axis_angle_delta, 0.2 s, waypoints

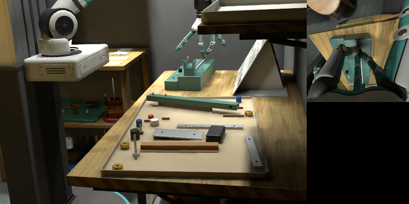R 519 474 101, 0 -1 -100, 45 -89 1, 13, tips 0 -14 147, 113 -36 129, 7 12 147, -9 12 148, -113 -37 129. Base. Camera 764 -1410 438, -24 93 -29, 97 24 -6

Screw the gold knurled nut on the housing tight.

position: 0.0 0.0 0.4; rotation: 0.02 0.00 1.00 25.6; gripper: 1.3; thumb: 0.0 0.0 0.0; index: 0.0 0.0 0.0; middle: 0.1 -0.1 0.0; ring: -0.2 0.0 0.1; little: 0.0 0.1 0.0
base: 0.0 0.0 0.0
